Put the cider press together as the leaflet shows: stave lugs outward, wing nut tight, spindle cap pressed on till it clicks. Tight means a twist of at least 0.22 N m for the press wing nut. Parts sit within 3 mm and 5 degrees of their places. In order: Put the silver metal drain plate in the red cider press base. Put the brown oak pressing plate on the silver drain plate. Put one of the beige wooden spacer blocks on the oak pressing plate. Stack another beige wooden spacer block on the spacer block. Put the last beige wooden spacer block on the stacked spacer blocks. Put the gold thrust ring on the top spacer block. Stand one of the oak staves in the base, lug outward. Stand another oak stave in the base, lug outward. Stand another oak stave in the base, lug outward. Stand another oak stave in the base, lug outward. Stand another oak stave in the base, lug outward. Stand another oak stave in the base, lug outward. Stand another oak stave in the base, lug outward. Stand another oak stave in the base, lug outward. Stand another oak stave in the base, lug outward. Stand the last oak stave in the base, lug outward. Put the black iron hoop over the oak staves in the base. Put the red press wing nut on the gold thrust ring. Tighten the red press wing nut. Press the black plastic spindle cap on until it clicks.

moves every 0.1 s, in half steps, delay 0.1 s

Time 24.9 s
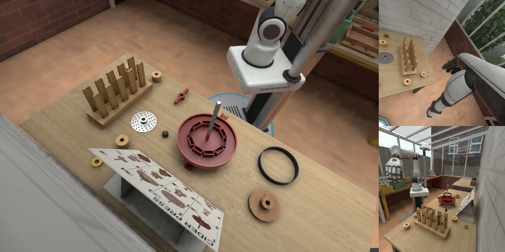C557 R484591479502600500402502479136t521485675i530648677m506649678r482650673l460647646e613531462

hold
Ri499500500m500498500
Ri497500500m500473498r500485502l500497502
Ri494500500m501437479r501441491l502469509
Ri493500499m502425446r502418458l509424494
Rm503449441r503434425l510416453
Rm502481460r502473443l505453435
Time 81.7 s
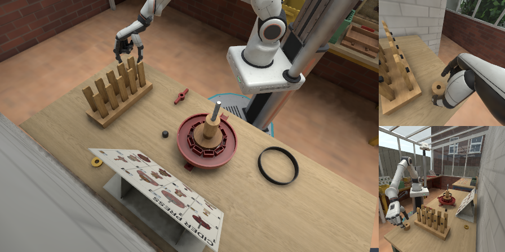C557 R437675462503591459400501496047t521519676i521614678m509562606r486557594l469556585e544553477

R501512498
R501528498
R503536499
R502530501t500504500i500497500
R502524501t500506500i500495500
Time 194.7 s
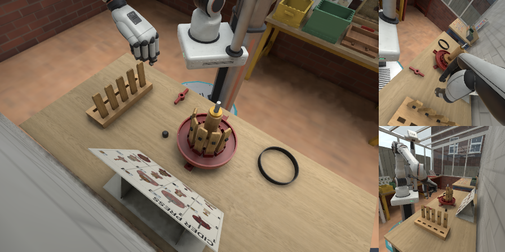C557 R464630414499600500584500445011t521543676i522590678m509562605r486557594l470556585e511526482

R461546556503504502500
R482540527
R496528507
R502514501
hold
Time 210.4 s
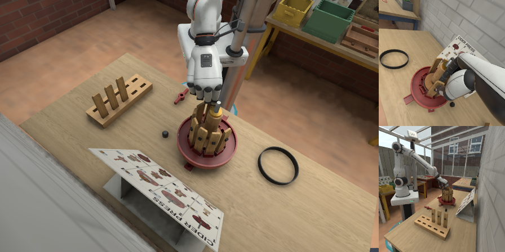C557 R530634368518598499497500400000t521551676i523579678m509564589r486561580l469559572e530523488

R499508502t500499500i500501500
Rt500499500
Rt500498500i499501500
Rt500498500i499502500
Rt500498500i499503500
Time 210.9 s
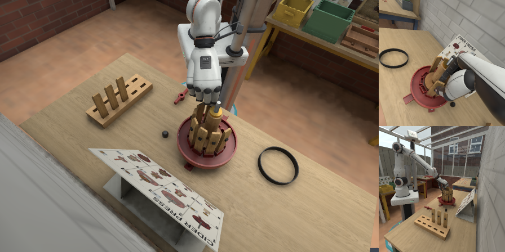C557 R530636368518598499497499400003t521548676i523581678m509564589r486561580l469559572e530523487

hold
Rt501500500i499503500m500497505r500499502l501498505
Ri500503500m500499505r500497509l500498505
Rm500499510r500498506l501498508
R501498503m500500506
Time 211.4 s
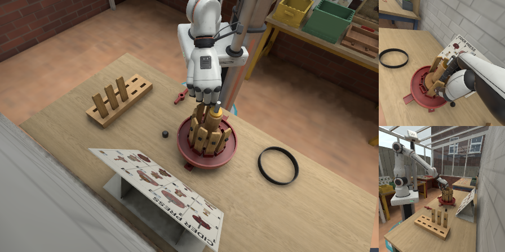C557 R530636368518598499497499400005t522547676i522585678m509563594r486558586l469557577e530523487

R500478504r500500503l500500504
R496452507500498500500t500498500i499503500m499500503l500500502
R469440514499490502500t500496500i499504500r500500503l500500502
R437448526501482503500m500500503r500500503l501500502
R414464533502474504500m500500503r500500503
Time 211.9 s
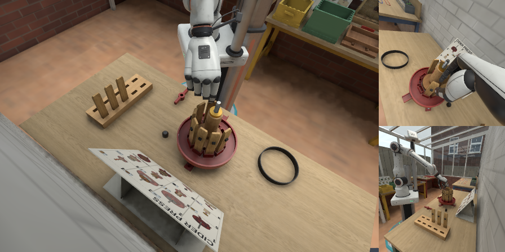C557 R523625371517599499504499400010t522544676i522588678m509562602r486558591l469556583e530522494

R403478536501470505500m500500503l501499501
R400492537501470505500r500499502
R397498537501470505500m500500501
R396504539501468505500
R398508540501468505500
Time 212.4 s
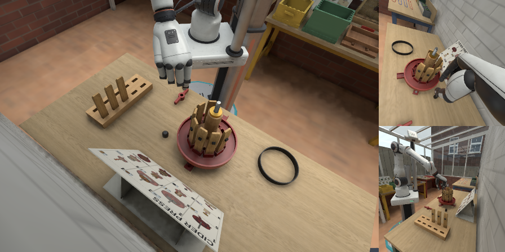C557 R499622379512599502529499404011t522543676i522590678m509562605r486557594l470555584e528523490

R399510538501468505500
R399512538501468505500
R401516539501470505500
R400516541501470505500
R397518542501470505500
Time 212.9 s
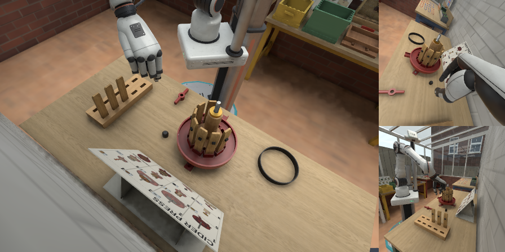C557 R472625389506600504555500417011t522543676i522590678m509562605r486557594l470555584e516525480

R398522540499470506500
R402526538499470506500
R406528538500470504500
R417538535500472504500
R432548530500478504500
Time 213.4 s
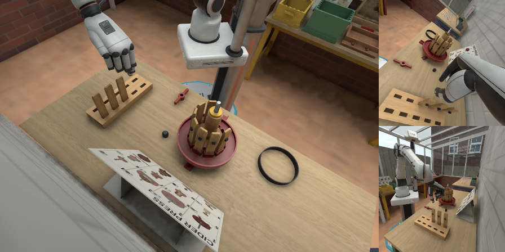C557 R445632399501600502576500435011t522543676i522590678m509562605r486557594l470555584e497532471

R458546520501486503500
R483538509
R499522502
R502508501501500503500
hold
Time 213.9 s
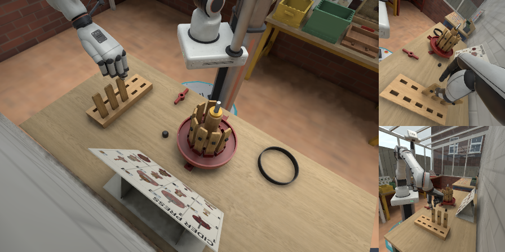C557 R437642401500600502581501442011t522543676i522590678m509562605r486557594l470555584e487539467

hold
R501510503
R501522503
R501528503
R502524501t500502500i500497500
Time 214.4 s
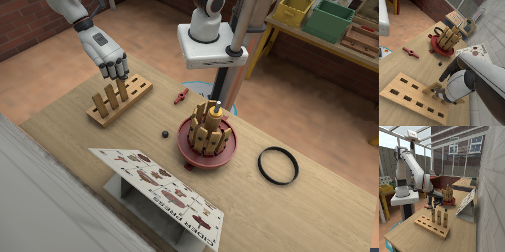C557 R437646401499600502581502442011t522543676i522590678m509562605r486557594l470555584e486540467

R502516501t500504500i501495500
R501510503i501495500
R501504503t499504500i500495500
Rt500503500i500495500
Rt500504500i500495500
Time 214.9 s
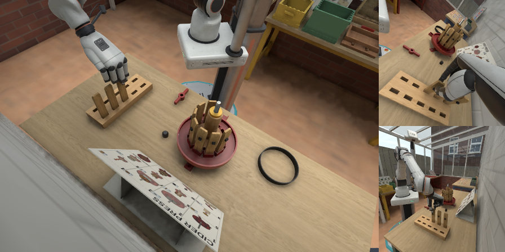C557 R437649401499600502581502442002t521549676i522582678m509562605r486557594l470555584e485541466

Rt500504500i501494500
Rt500500499i500498499
Rt500505498i501493497m500500498r500500498l500500499
Rt501512496i502489495m500499495r500500496l501500496
Rt501515496i502487495r500500496
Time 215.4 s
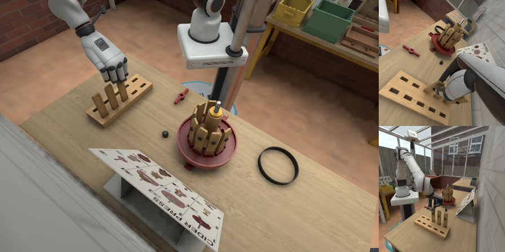C557 R437649401499600502581502442000t521549676i523579678m509562604r486557593l470555584e485541466

Rm500500495r500500496l501501496
Rt502514496m500500495r500500496l501501496
Rm500500496r500501496
R502496504m500500496r500501496l500501497
Rm500500496r499501496l500501497
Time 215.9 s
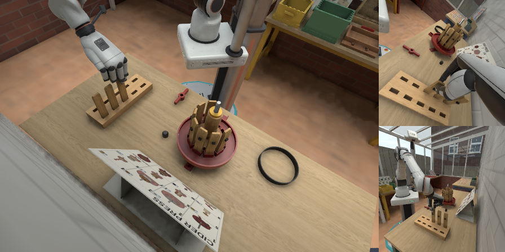C557 R437649401499600502581502442000t521551676i523578677m509562596r486557586l470557577e485541466

hold
Rm500500496r499501497l500501497
hold
R502486504m500501497r500502498l500501498
R502462504
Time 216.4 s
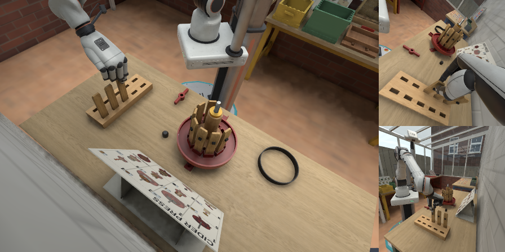C557 R437648401499600502581502442000t521551676i523578677m509562591r486558581l469558573e485541466

R513444501500504500500
R534436494502512501500m500501499r499502499l500501500
R559442490502522501500
R582448486502530501500
R597458485502534501500
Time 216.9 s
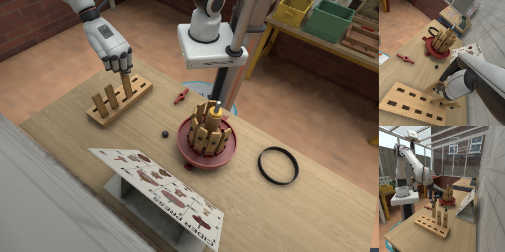C557 R446634400499600503574503433000t521551676i523578677m509564589r485561580l468560572e495534471

R603466482502538501500
R598472483502538501500
R598474483500538500500
R598476483500538500500
R598478483501538498500
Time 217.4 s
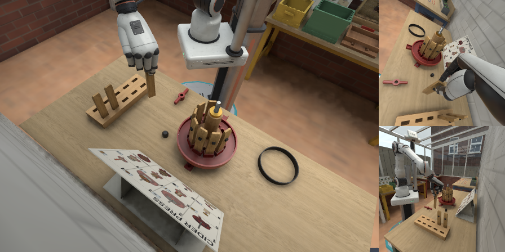C557 R473627395499600506546506411000t521551676i523578677m509564589r485561580l468560572e519524484

R599480481501538498500
R596482482500536500500
R592482482500534500500
R584484482498534499500
R575488486498530499500
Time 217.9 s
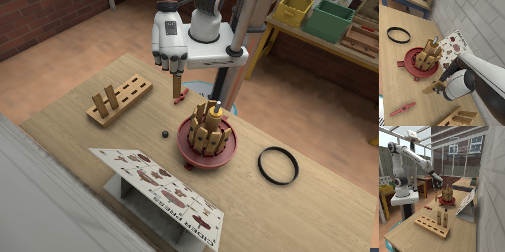C557 R501622389502600509510508401000t521551676i523578677m509564589r485561580l468560572e534523503

R568488486498528499500
R565488484498526499500
R564490486499526497500
R562492485499526497500
R561492482498526499500
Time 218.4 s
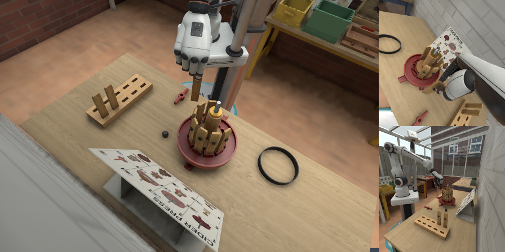C557 R518620385505600508487508401000t521551676i523578677m509564589r485561580l468560572e534523509

R560492480498526499500
R561492478498528499500
R563492474498528499500
R562494465497530501500
R559500454495536504500
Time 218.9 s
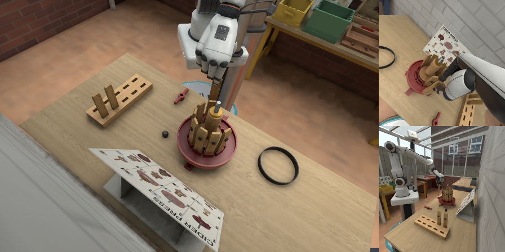C557 R537618377506600505459507409000t521551676i523578677m509564589r485561580l468560572e530523503

R540512443492534507500
R518526437491528508500
R503534455494518506500
R498534483496508502500
R497524501
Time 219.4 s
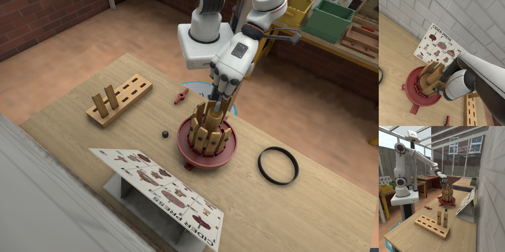C557 R543624365500600499440500420000t521551676i523578677m509564589r485561580l468560572e534523486

hold
hold
hold
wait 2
R497498501t503514495i502488496
R495500501
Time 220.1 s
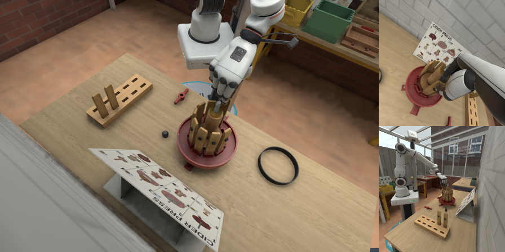C557 R543626365500600498440499420000t521551676i523578677m509564589r485561580l468560572e534523484

hold
R496500502500502500500
R499498502
hold
R499498502499498502500
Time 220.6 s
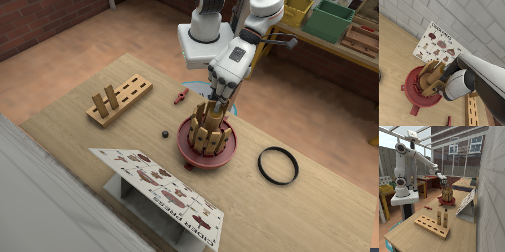C557 R542627365500600498440499420000t522551675i523579678m509564589r485561580l468560572e534523484

R500502504495496504500
R500506507495494504500
R499508506496496502500
R499510502
R499510502
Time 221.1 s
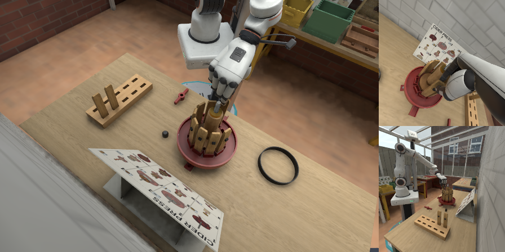C557 R542628365498600496442495418000t522551675i523579678m509564589r485561580l468560572e534523485

R499510502
R498508503
R498508503
R499508502
R499510502
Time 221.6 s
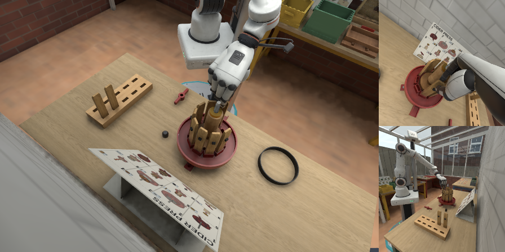C557 R542631365498600496442495418000t522551675i523579678m509564589r485561580l468560572e534523484

R499508502
R498508503
R500508504497500501500
R501510503t501508498i501491497
R501510503t500502499i500498499
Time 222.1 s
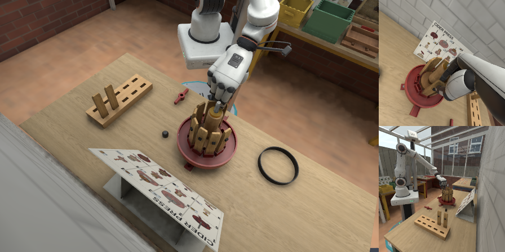C557 R542634366498600495442494419000t522551675i523579678m509564589r485561580l468560572e535523483

R499508502t500499500i500501500
Rt500499500i500501500
R499500502t500499500i500502500
Rt501499500
Ri500502500
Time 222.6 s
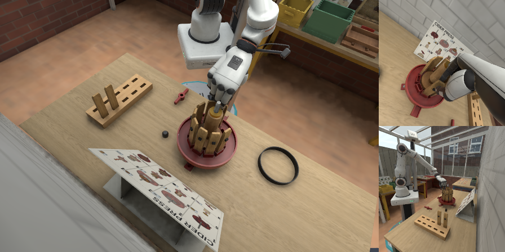C557 R543636366498600494442494419002t522549676i523581678m509564589r485561580l468560572e535523482

R499490502t500499500
R500468504i499503500m500500503r500500504l500500503
R491448511500496500500t499496500i499506500m500498510r500499506l501497507
R463446527500484500500t499496501i499506500m500499506r501495507l502495506
R437454537500474500500m499499509r500497507l501498506
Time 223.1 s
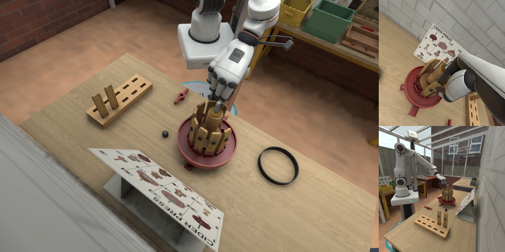C557 R541628367497600494445494417007t522546676i522587678m509562596r485560585l469557577e534523486

R424468535498470499500m499499508r500501505l500501504
R424480527500470500500t500499500r500501504l500501504
R434488522500474500500r500500503
R449494516500480500500m500501502l501499501
R455496513500484500500r500499502l501499501
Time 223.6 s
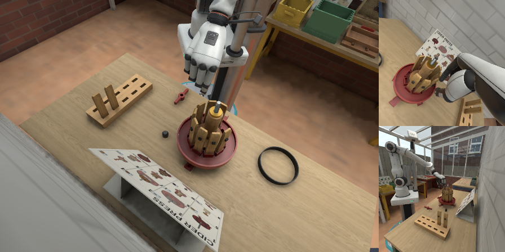C557 R522622375500600494469494405011t521543677i522590678m509561605r486558593l469556584e531523505

R456498512500484500500r500499501
R456498512500484500500
R456498512502484501500
R456498512502484501500
R456498512500484500500
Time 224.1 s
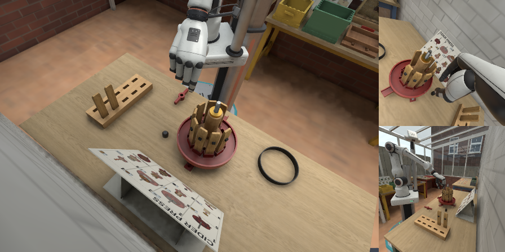C557 R511622377501600495483495402011t521543677i522590678m509562606r486557594l470556584e533523506

R456500512500484500500
R452500511500480500500
R447502511502478501500
R443502511502478501500
R435502513502474501500
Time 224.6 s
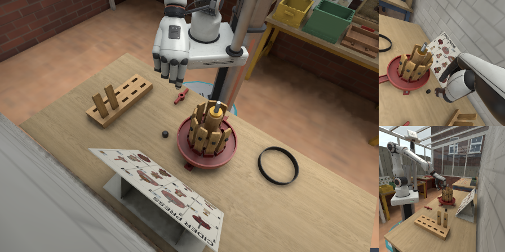C557 R498622379502600495501495400011t521543677i522590678m509562606r486557594l470556584e533522501

R422504515502470501500
R417506516502468501500
R411508518502466501500
R411510518504464500500
R409512517504464500500
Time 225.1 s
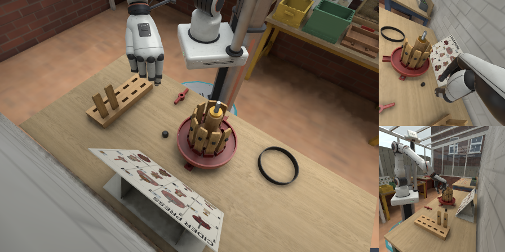C557 R473624383502600497533497406011t521543677i522590678m509562606r486557594l470556584e521524484

R408512516503464502500
R410512515503466502500
R409516517505464503500
R411518518505464503500
R412522516503464502500
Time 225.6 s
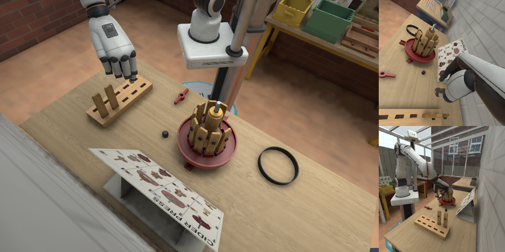C557 R451627386501600499560499420011t521543677i522590678m509562606r486557594l470556584e504530473

R412528516503464502500
R420540514505468503500
R432548514504472505500
R457546510502482504500
R484536504
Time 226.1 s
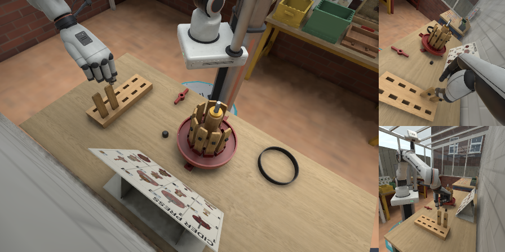C557 R429637389500600501581501441011t521543677i522590678m509562606r486557594l470556584e483545462

R499520502
R503506502
hold
hold
hold
hold
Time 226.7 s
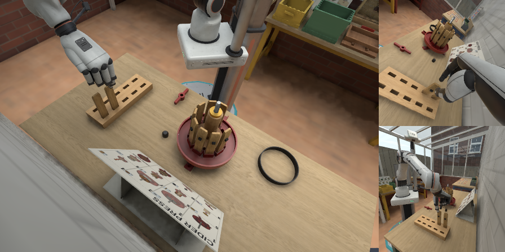C557 R428641389499600502581502442011t521543677i522590678m509562606r486557594l470556584e480548460

R503498502
hold
R503496502
hold
hold
R502512501
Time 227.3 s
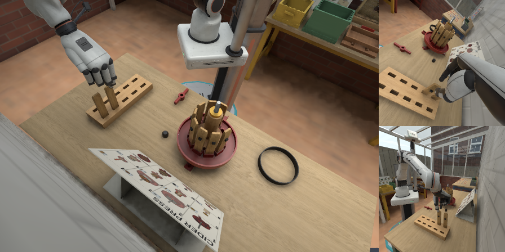C557 R428641389499600502581502442011t521543677i522590678m509562606r486557594l470556584e480547460

R502524501
R501530503
R501524503500498500500t500503500i500498500
R501518503t500505500i500496500
R502512501t500505500i500496500
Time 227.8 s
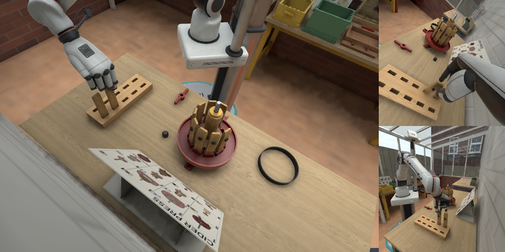C557 R428647389499600502582502443009t521545677i522589678m509562606r486557594l470556584e479549459

Rt500505500i500495500
Rt500504500i500495500
Rt500504500i501495500
Rt500504500i501495500
Rt500503499i500497499
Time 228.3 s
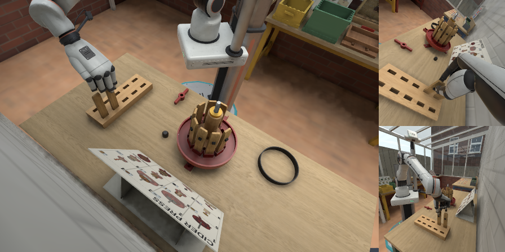C557 R428649389499600502582502443000t522551677i523582679m509562606r486557594l470556584e478550459

Rt501508497i501492497m500500497r500500497l500500498
Rt501513495i502487495m500499495r500500496l501500496
Rt501514495i502486495m500500495r500500496l501501496
R502494504t501515495m500500495r500500496l501501496
R502474504m500500496r500500496l501501496
R504450500500502500500m500500496r500501496
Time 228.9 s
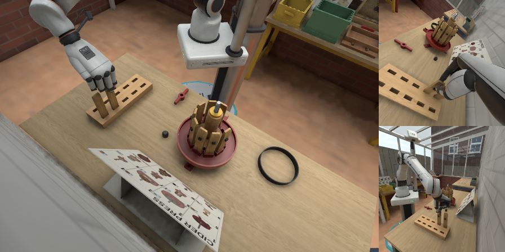C557 R428649389499600502582502443000t522552676i523580678m509562600r486557589l470556580e478550459

R518430497499508502500m500500496r500501496l500501497
R534424494502516501500m500500496r500501496l500501497
R553420489503524502500t502514496m500500496r500501496l500501497
R567420484503532502500m500500496l500501497
R577424483503536502500m500501496r499502498
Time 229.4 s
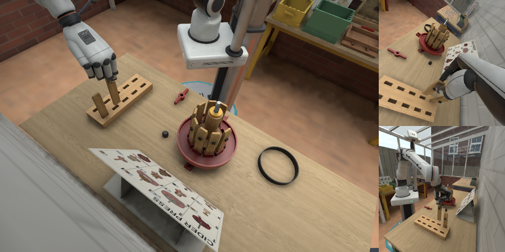C557 R435631387498600503575503433000t521552676i523580678m509563593r486558582l470558574e488540464

R580430482503538502500
R583436481504538500500
R583440481503538499500m500500499r500502499l500501500
R578444481503536499500
R578444481503536499500
